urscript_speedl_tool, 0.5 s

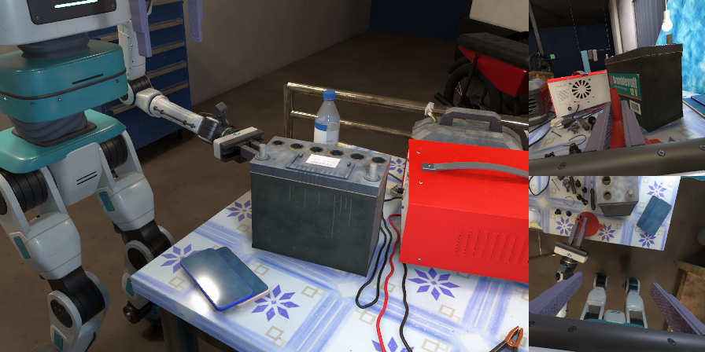R -179 206 905, 0 100 0, -56 0 -83, 128. L 31 496 958, 68 0 -74, -74 0 -68, 17. Camera 590, 0 48 87, 100 0 0

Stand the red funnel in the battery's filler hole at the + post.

speedl(in_tool([0.000, 0.000, 0.000, 0.00, 0.00, 0.00]), a=5) # right
rq_move(0) # right
speedl(in_tool([0.129, 0.007, -0.021, -0.07, -0.05, -0.95]), a=5) # left
rq_move(255) # left
